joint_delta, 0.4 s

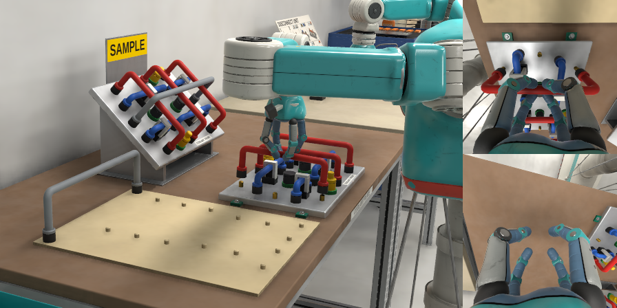R joints 66 95 -55 130 103 -88 -6, 337 -363 153, 0 0 -100, 54 84 0, 41, tips 0 -27 123, 27 0 124, 0 27 123, -27 0 123. L joints 83 45 -72 117 -90 89 133, 374 116 96, 0 0 -100, 70 71 0, 15, tips 0 14 121, 14 0 121, 0 -15 121, -15 0 122. Torso joints 434. Base. Camera -67 1396 477, 38 -88 -27, -91 -41 3

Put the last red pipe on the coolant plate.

Rt500500500i500500500m500500500r501500500 L496502500498501498495485t500477485i468502475m499533474r534502474
